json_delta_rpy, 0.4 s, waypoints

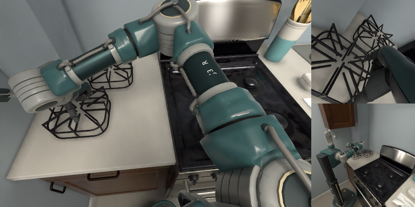R 528 24 135, 3 -2 -100, 90 -44 3, 69, tips 15 -12 123, 15 101 125, 6 43 74, -10 40 66, -22 39 60. Base. Head -31 52. Camera 119 -40 554, 53 -31 -79, -51 -86 0

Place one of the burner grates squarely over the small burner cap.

{"arm": {"position": {"x": 4.9, "y": 43.8, "z": -16.3}, "rotation": {"roll": 0.2, "pitch": -0.6, "yaw": 0.0}, "thumb": {"thumb_x": -0.1, "thumb_y": 0.0, "thumb_z": 0.0}, "index": {"index_x": -0.5, "index_y": 4.7, "index_z": -1.9}, "middle": {"middle_x": 0.0, "middle_y": 0.7, "middle_z": -0.6}, "ring": {"ring_x": 0.0, "ring_y": -0.1, "ring_z": -0.3}, "little": {"little_x": 0.3, "little_y": 0.0, "little_z": 0.1}}, "base": {"forward": -0.1, "left": 0.2, "turn_left": 0.0}}
